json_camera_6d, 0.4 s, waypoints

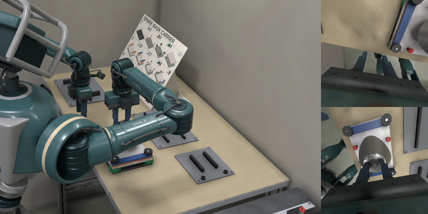R -136 53 1632, -6 86 50, 90 -17 40, 32. L -293 20 1736, -7 86 50, 43 48 -76, 43. Base. Camera 1002, 6 -86 -50
{"right": {"position": [-0.136, 0.053, 1.632], "rotation": [-0.434, -0.476, 0.765, 0.899, -0.173, 0.402], "gripper": 0.032}, "left": {"position": [-0.293, 0.020, 1.736], "rotation": [0.901, -0.166, 0.401, 0.429, 0.481, -0.764], "gripper": 0.043}, "base": [0.000, 0.000, 0.000]}

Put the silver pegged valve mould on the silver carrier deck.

{"right": {"position": [-0.140, 0.068, 1.641], "rotation": [-0.434, -0.476, 0.765, 0.899, -0.172, 0.403], "gripper": 0.000}, "left": {"position": [-0.293, 0.019, 1.735], "rotation": [0.901, -0.166, 0.401, 0.429, 0.481, -0.764], "gripper": 0.043}, "base": [0.000, 0.000, 0.000]}
